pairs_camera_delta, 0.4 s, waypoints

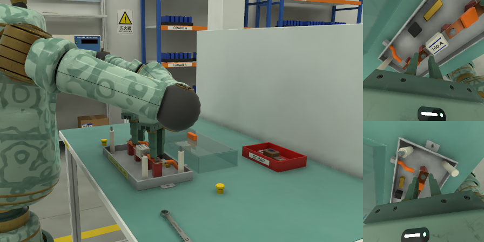R -71 88 1008, 0 98 22, -48 19 -85, 26. L -141 57 1143, -1 97 23, -48 20 -86, 26. Base. Camera 392, 0 -97 -22

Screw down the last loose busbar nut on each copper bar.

R: position x=+1 y=-2 z=-1 rotation rx=+0.2 ry=-53.7 rz=-12.2 | L: position x=+0 y=-3 z=+0 rotation rx=+0.2 ry=-53.1 rz=-12.7 | base forward=+0 left=+0 turn_left=+0.0
